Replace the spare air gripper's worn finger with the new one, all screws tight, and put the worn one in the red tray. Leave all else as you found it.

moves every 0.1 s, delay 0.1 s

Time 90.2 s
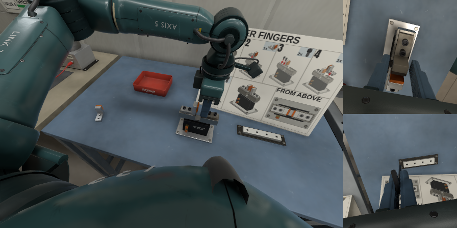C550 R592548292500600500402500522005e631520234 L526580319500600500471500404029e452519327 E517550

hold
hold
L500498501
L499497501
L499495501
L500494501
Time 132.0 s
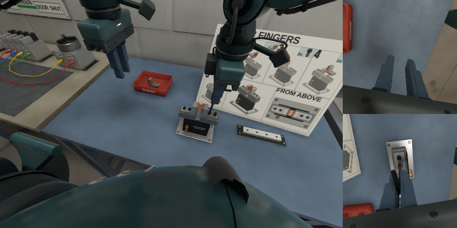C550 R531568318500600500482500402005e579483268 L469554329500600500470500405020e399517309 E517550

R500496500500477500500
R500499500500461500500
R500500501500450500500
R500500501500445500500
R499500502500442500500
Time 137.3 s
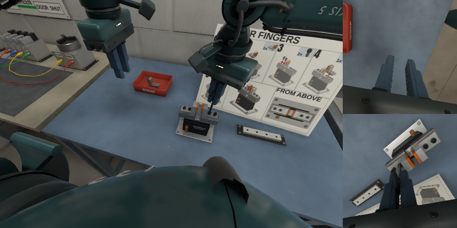C550 R530569317500600500435500576005e595514281 L469554329500600500470500405020e399517309 E517550

R499502501500560501500e497488497
R499502502500559501500
R499502502500558500500
R499502502500559500500
R500502502501559501500e496486494
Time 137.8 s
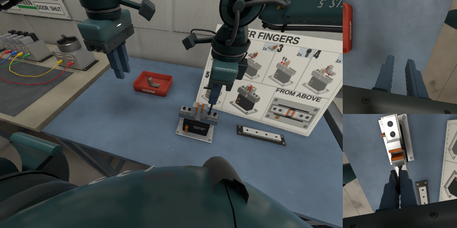C550 R529569318501600500539500592005e593508280 L469554329500600500470500405020e399517309 E517550

R501502501501559501500
R501502501501559500500
R501502500500560500500
R501502500500559500500e493484494
R501501499500559500500
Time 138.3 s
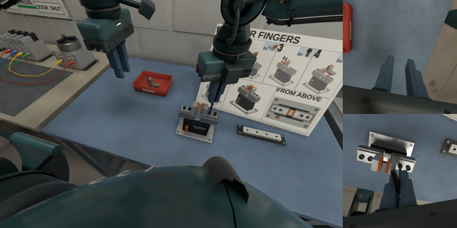C550 R530569319500600500600500506005e591500277 L469554329500600500470500405020e399517309 E517550

R500501499500559500500
R500502499500559500500
R500502498500559500500e488482492
R500502498500558500500
R499502498500558501500
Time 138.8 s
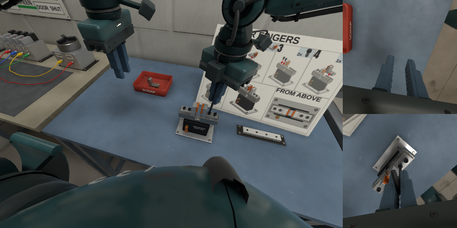C550 R531569319500600500549500413005e586491273 L469554329500600500470500405020e399517309 E517550

R499502499500554501500
R499500499499531500500
R499497500499507500500
R499494500500496501500
R500493500501492501500
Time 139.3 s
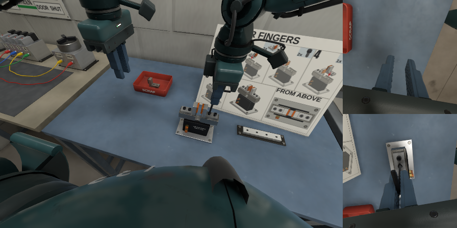C550 R531569318501600500480500402005e581485270 L469555329500600500470500405020e399517309 E517550

R500496501500477500500
R500499501500460500500
R500501501500450500500
R499500501500445500500
R499499501500443500500e508515508
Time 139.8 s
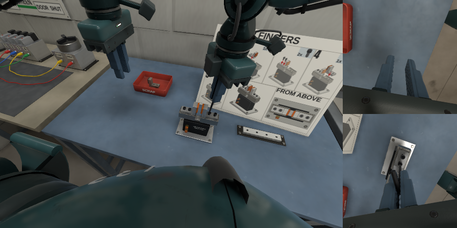C550 R531567318500600500535500406005e586490272 L469554329500600500470500405020e399517309 E517550

R499500501500442500500
R499500501500442500500
R499501501500442500500
R499501501500441500500
R499500500500442500500e505512505
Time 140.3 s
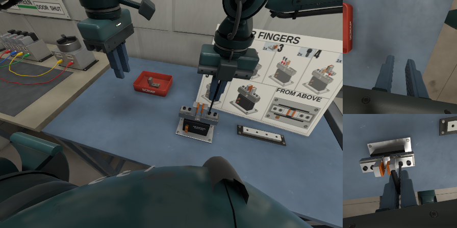C550 R530567319500600500599500489005e591499276 L469554329500600500470500405020e399517309 E517550

R499500500500442500500
R499500499500442500500
R499501499500442501500
R499501499500442501500e504512504
R499501498500441500500
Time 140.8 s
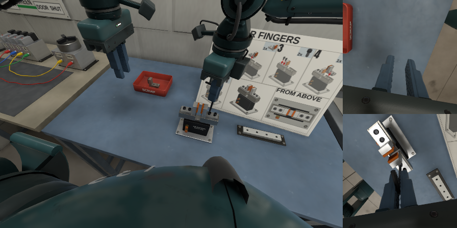C550 R529567318500600500554500584005e593507279 L469554329500600500470500405020e399517309 E517550

R499500498500441500500
R501500499500442500500
R501500499500442500500e503509502
R500500499500441500500
R501500499500442500500
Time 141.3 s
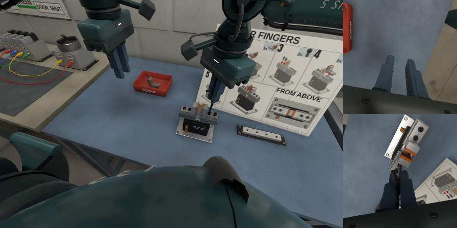C550 R529567318500600500448500586005e595513281 L469554329500600500470500405020e399517309 E517550

R501500499500442500500
R502501499500441500500e502509502
R502501500500442500500
R502501500500446500500
R501502501500466500500
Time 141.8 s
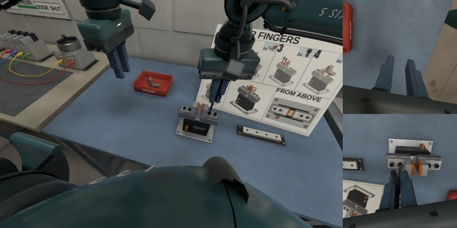C550 R530568317500600500400500491005e597519283 L469554329500600500470500405020e399517309 E517550

R500503500
R499502500500498499500
R499503500
R500504501
R500505501
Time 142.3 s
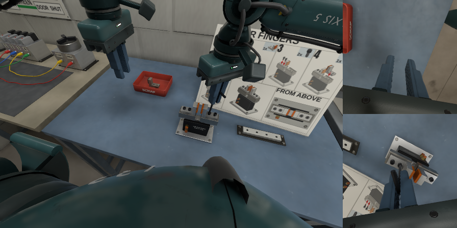C550 R530569317501600500408501462005e596521283 L469554329500600500470500405020e399517309 E517550

hold
R499503500
hold
hold
R499503500500525501500
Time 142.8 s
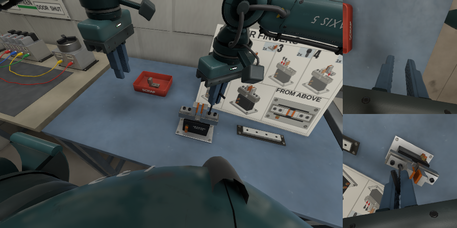C550 R530569317501600500408501462005e596521284 L469554329500600500470500405020e399517309 E517550

R499502500501549501500e501492497
R499502500501558501500
R498502501500559501500
R498502501500559500500e498490498
R499502501500560500500
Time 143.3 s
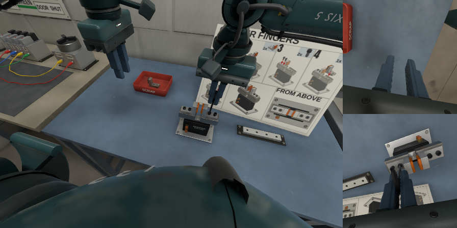C550 R530569317500600500413500550005e596518283 L469554329500600500470500405020e399517309 E517550

R499502501500560500500
R499502501500559501500e498489497
R500502501500559501500
R500502501500559500500
R500502501500559500500
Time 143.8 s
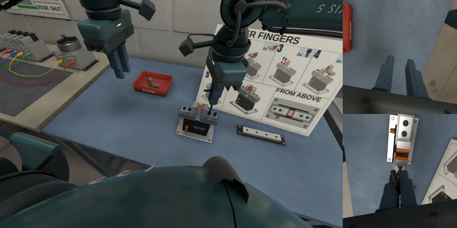C550 R529570318500600500507500600005e595512281 L469554329500600500470500405020e399517309 E517550

R500502501500559500500e496487496
R500502501500559500500
R500502501500559500500
R500502501500559500500
R500502500500559500500e495485494
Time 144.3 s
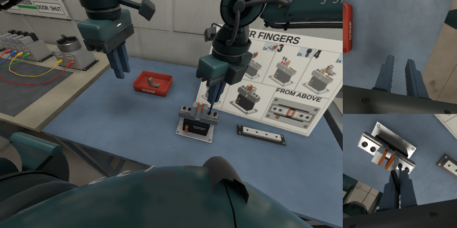C550 R530570319500600500592500538005e593505279 L469554329500600500470500405020e399517309 E517550

R500502500500560500500
R500502500500560500500
R501502499500559500500
R501502499501559500500
R501502499500559500500e490482491
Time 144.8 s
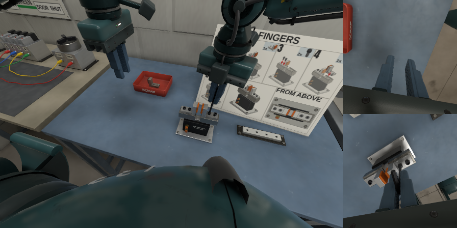C550 R531570319500600500575500434005e590498276 L469554329500600500470500405020e399517309 E517550

R500502499500558500500
R500502499500559500500
R500501499500555500500
R500499500500531500500
R499497500500507500500
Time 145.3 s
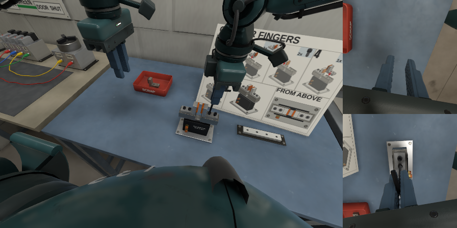C550 R531569318500600500482500402005e584488271 L469554329500600500470500405020e399517309 E517550

R499495500500497500500
R499494501501492501500
R500496501500477501500
R501499501500461500500
R500500501500450500500
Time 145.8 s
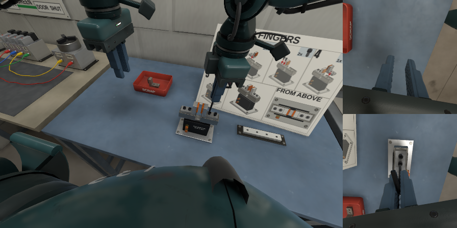C550 R531567318500600500506500400005e585489271 L469554329500600500470500405020e399517309 E517550

R499500501500444500500
R499500501500442500500
R500500501500442500500e507513507
R499500501500442500500
R499500500501442500500
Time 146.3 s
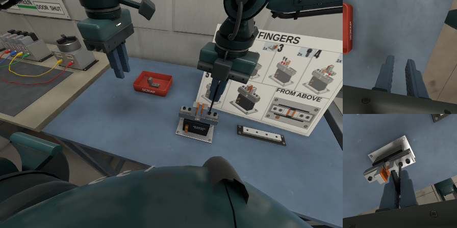C550 R530567319500600500590500457005e590498275 L469554329500600500470500405020e399517309 E517550

R499501500501442500500
R499500499500442500500
R499500499500441500500
R499500499500441500500e503511504
R499501499500442500500
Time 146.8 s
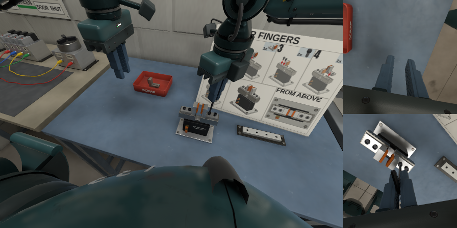C550 R530568319500600500578500562005e594506279 L469554329500600500470500405020e399517309 E517550

R499500499500442500500
R499500498500442500500
R500501498500442500500e502510503
R500501499500442500500
R500500499500442500500
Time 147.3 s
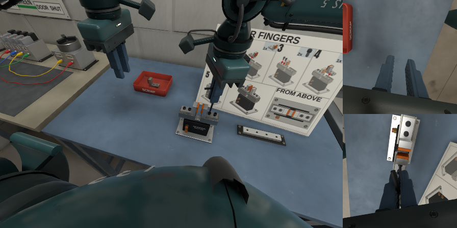C550 R529567318500600500479500598005e595512281 L469554329500600500470500405020e399517309 E517550

R501501499500441500500
R502501499500441500500e502509502
R502500499500441499500
R501500499500442500500
R501500500500442500500
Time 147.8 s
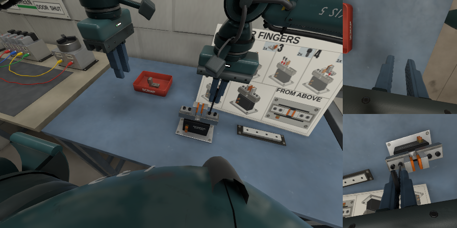C550 R530568317500600500403500524005e596518282 L469554329500600500470500405020e399517309 E517550

R501500501500446500500
R500502500500466500500e500503501
R500503500500488500500
R501503500
R501503500
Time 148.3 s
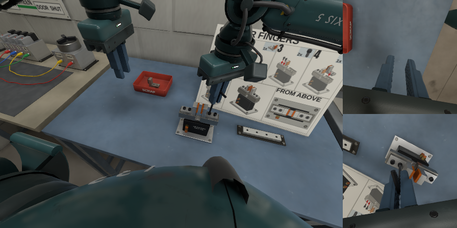C550 R531569317500600500408500462005e597522283 L469554329500600500470500405020e399517309 E517550

R500503501
R500504500
hold
R501502500
hold
hold
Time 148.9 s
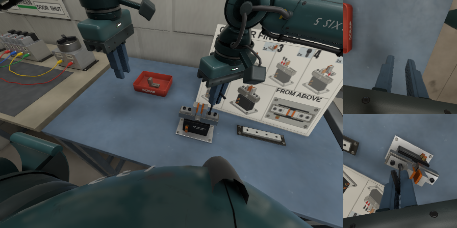C550 R531570317500600500408500462005e597522283 L469554329500600500470500405020e399517309 E517550

R500502500500525499500
R499502500500549499500
R498501501500558500500
R498501501500559500500e498489498
R498501501500560500500
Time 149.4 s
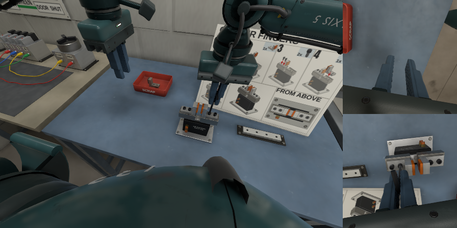C550 R530570317500600500404500530005e596520283 L469554329500600500470500405020e399517309 E517550

R498502501500559500500
R498502501500559500500
R498502501501558500500
R499502501501559500500e499488496
R499502501500558501500
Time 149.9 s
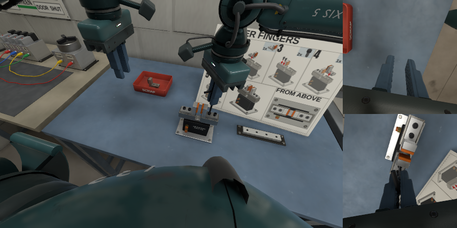C550 R529570318501600500485500599005e595515282 L469554329500600500470500405020e399517309 E517550

R499502502500558501500
R499502502500559501500
R500502502500559500500e498487495
R501502501500558500500
R501502501501558500500
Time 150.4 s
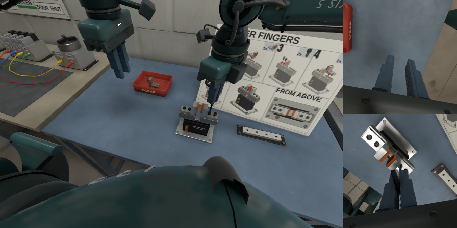C550 R529570319500600499582500557005e593509280 L469554329500600500470500405020e399517309 E517550

R501502501501558500500
R501502500500559500500
R500502500500559500500e494484494
R500502499500558500500
R500502499500558500500
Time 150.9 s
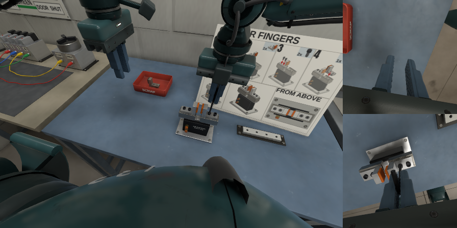C550 R530570319500600500587500451005e591501277 L469554329500600500470500405020e399517309 E517550

R500502499500558500500
R500502498500559500500
R499502498501558500500e489482491
R499502499500554500500
R499499500500531501500
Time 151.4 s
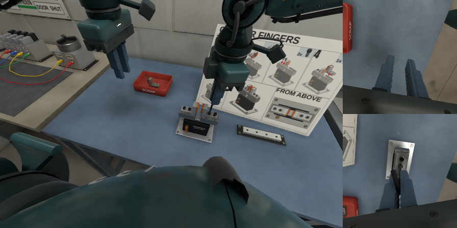C550 R531570318501600500496500400005e587492273 L469554329500600500470500405020e399517309 E517550

R499496501500506501500
R499494501500496501500
R499494501501492501500
R499497501500477500500
R499499501500460500500
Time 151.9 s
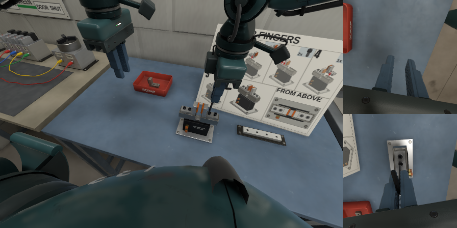C550 R531568318500600500490500400005e586490272 L469554329500600500470500405020e399517309 E517550

R500500501500449500500
R500500501500445500500
R500500501500442500500e507514507
R499500501501441500500
R499500501501442500500
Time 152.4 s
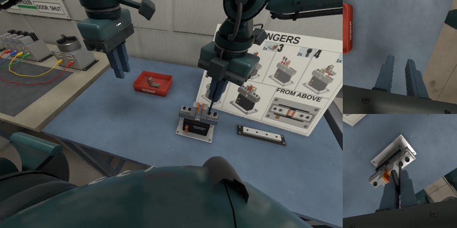C550 R530568319500600500579500439005e590498276 L469554329500600500470500405020e399517309 E517550

R499500500500442500500
R498500500500441500500
R498500500500442500500e502511505
R499500499500442500500
R500500499500442500500
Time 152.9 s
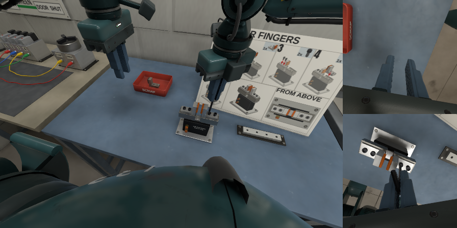C550 R529567319500600500590500543005e593506279 L469554329500600500470500405020e399517309 E517550

R500500499500441500500
R500500499500441500500
R500501498500442500500e502509503
R500501498500441500500
R501500499500441500500
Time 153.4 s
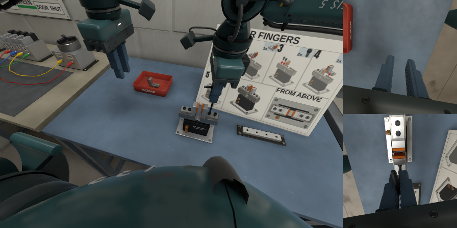C550 R529568318500600500501500600005e595513281 L469554329500600500470500405020e399517309 E517550

R501501499500442500500
R501501498500442500500
R500500498500441500500e500507502
R500500499500441500500
R501500501500442500500
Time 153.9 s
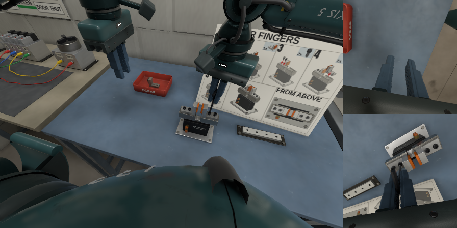C550 R530568317500600500411500545005e596518283 L469554329500600500470500405020e399517309 E517550

R501501501500442500500
R501501500500446499500
R500502500500466499500
R500503500500488500500
R500503500
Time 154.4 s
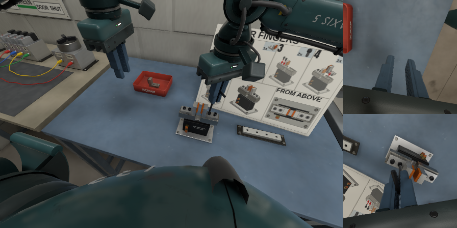C550 R530568317501600500407500463005e596523284 L469554329500600500470500405020e399517309 E517550

R501503499
R501503499500500500500
R500505499
hold
hold
R500502499
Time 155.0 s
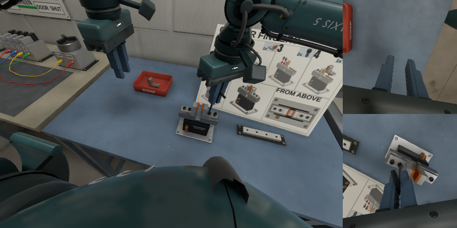C550 R530569317500600501408500462005e597524284 L469554329500600500470500405020e399517309 E517550

R500500499
R500499499
R500498499
hold
R500501500
R500502500
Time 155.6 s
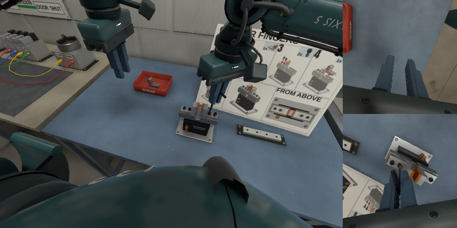C550 R530568317500600500408500462005e597523284 L469554329500600500470500405020e399517309 E517550

R500503500
R500504500
R500504500
R500503500
hold
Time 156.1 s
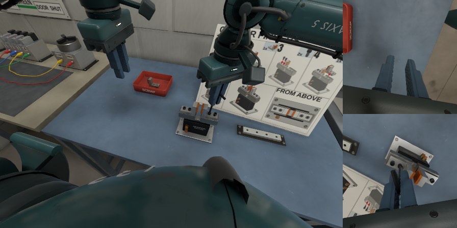C550 R530570317500600500407500462005e597524284 L469554329500600500470500405020e399517309 E517550

hold
R499502501500523500500e499494499
R499502501500546500500
R499502501500554500500
R499502501500555500500
R499502501500555500500
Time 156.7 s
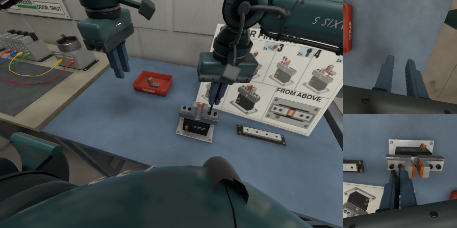C550 R530570317500600500401500515005e596521283 L469554329500600500470500405020e399517309 E517550

R499502502500555500500e499490498
R499502502500555500500
R499502502501556500500
R500502502501555500500
R501502502500555500500
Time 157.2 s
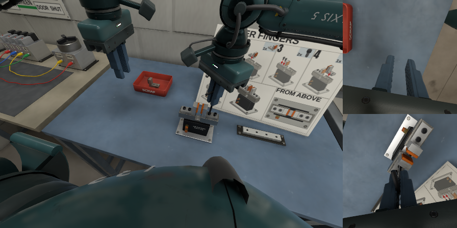C550 R529570318500600500463500593005e595517283 L469554329500600500470500405020e399517309 E517550

R501502502500556500500e498489497
R501502501500555500500
R501502501500555500500
R501502501500556500500
R501502501500556499500
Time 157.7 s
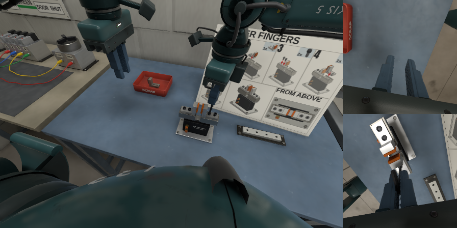C550 R529570319499600500561500579005e595512281 L469554329500600500470500405020e399517309 E517550

R501502501500555499500e496487496
R501502501500555500500
R501503501500555500500
R501503500500555500500
R501502500500554500500e495486495
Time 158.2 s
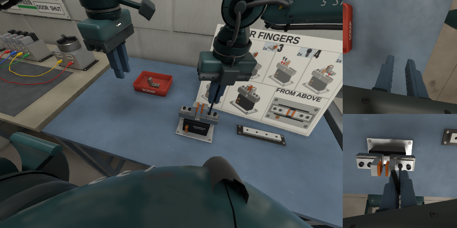C550 R530570319500600500599500488005e593506279 L469554329500600500470500405020e399517309 E517550

R500502500500545500500
R500502500500537500500
R500502500500533500500
R500501500500532500500
R500501499501532500500
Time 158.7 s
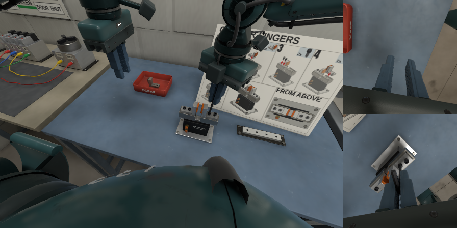C550 R531570319500600500559500419005e591500277 L469554329500600500470500405020e399517309 E517550

R500502499501532500500
R500502499500532500500
R500502500500531501500
R500502500500523501500
R500500500500494500500
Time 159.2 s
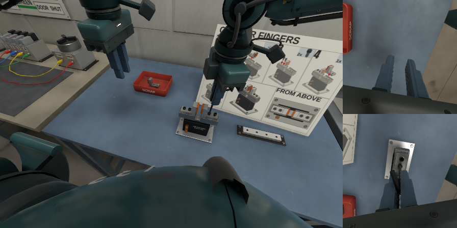C550 R531570318500600500504500400005e589495274 L469554329500600500470500405020e399517309 E517550

hold
hold
hold
hold
R500499501500497500500
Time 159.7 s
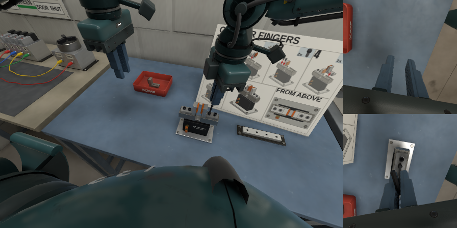C550 R531570318500600500509500400005e589496275 L469554329500600500470500405020e399517309 E517550

R500497501499494500500
R500495501500494500500
R501494500500494500500
R501494500500486500500
R500494501500475500500
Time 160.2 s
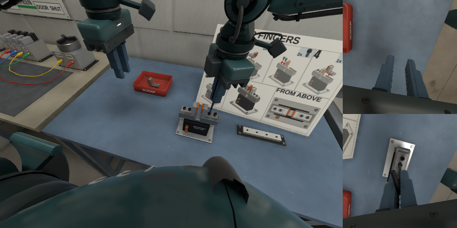C550 R531568318500600500521500402005e590496275 L469554329500600500470500405020e399517309 E517550

R500496501500461500500
R500499501500449500500
R501501501500444500500
R501501500500443500500
R501500499501443500500e506511503
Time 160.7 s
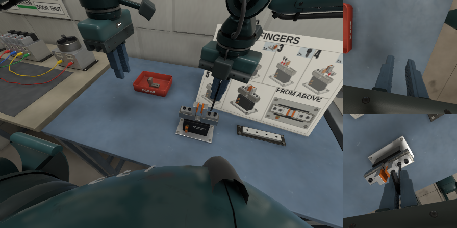C550 R531567319500600500588499453005e593502277 L469554329500600500470500405020e399517309 E517550

R502500499501443500500
R502500498500443500500
R503501498500443500500
R503500498500443500500
R503500498500443500500e504509501
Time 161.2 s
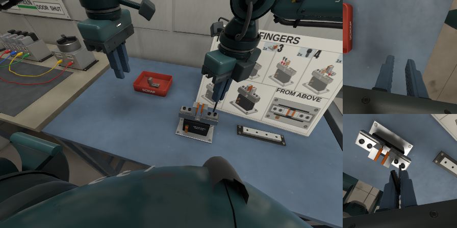C550 R532567318500600501583500556005e597509279 L469554329500600500470500405020e399517309 E517550

R502500498500443500500
R502500498500442500500
R502500498500442500500
R501500499500443500500
R500500499500443499500e501506502
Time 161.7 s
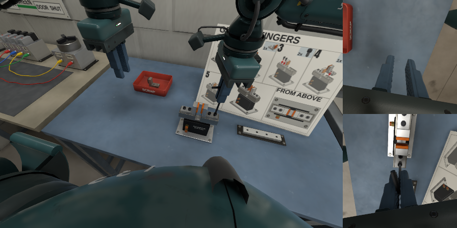C550 R533566317499600500489499599005e599515279 L469554329500600500470500405020e399517309 E517550

R500500498500442499500
R500500498500443500500
R501501499499443500500
R502501500500443500500
R501501500500446500500
